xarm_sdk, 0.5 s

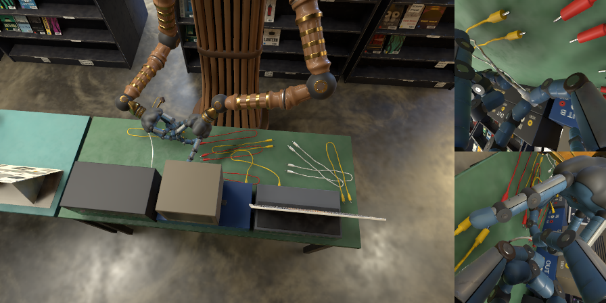R 497 -212 894, 32 86 -40, 87 -10 49, 0, tips 0 15 155, 18 1 179, 0 -24 111, -17 0 179. L 533 -175 884, 38 -64 -66, -14 67 -73, 5, tips 0 13 162, 122 0 175, 0 -12 161, -121 0 175. Base. Camera 1098 121 2061, -41 -6 -91, -9 100 -3
right.set_servo_cartesian([497.4, -211.7, 894.2, 129.1, -50.9, 127.2])
right.set_gripper_position(0)
right.move_thumb(0.0, 15.4, 155.5)
right.move_index(17.6, 0.6, 178.6)
right.move_middle(-0.1, -23.8, 111.2)
right.move_ring(-17.3, 0.2, 178.8)
left.set_servo_cartesian([532.8, -174.6, 883.6, -132.3, 9.5, -158.0])
left.set_gripper_position(22)
left.move_thumb(0.0, 12.8, 161.8)
left.move_index(122.0, -0.2, 175.3)
left.move_middle(-0.1, -11.9, 161.2)
left.move_ring(-120.9, 0.3, 175.4)
base.move(0.0, 0.0, 0.0)

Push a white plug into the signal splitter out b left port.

right.set_servo_cartesian([511.1, -185.7, 883.5, 128.6, -50.6, 128.0])
right.move_thumb(0.0, 19.3, 150.5)
right.move_index(17.8, 0.5, 178.5)
right.move_middle(-0.1, -25.7, 113.1)
right.move_ring(-17.9, 0.7, 178.7)
left.set_servo_cartesian([532.8, -174.5, 883.6, -132.3, 9.5, -158.0])
left.set_gripper_position(0)
left.move_thumb(0.0, 7.4, 157.8)
left.move_index(128.1, -0.2, 171.0)
left.move_middle(-0.2, -2.8, 154.4)
left.move_ring(-120.8, 0.3, 175.5)
